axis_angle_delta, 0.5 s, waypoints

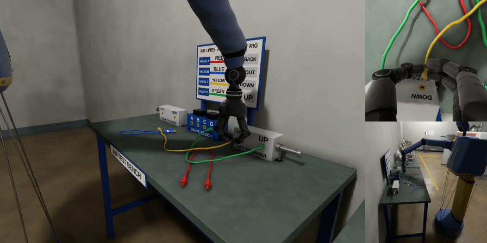R 829 -541 51, 0 0 -100, -4 100 0, 4, tips 0 -16 160, 15 10 161, -15 12 161. Base. Camera 201 -1026 336, 60 76 -25, 79 -62 0

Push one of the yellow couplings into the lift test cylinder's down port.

position: 1.4 -0.2 0.2; rotation: 0.37 0.34 -0.86 1.0; gripper: 0.0; thumb: 0.0 2.1 -1.4; index: 0.0 -1.7 -1.1; middle: 0.0 -1.9 -1.1
base: 0.0 0.0 0.0
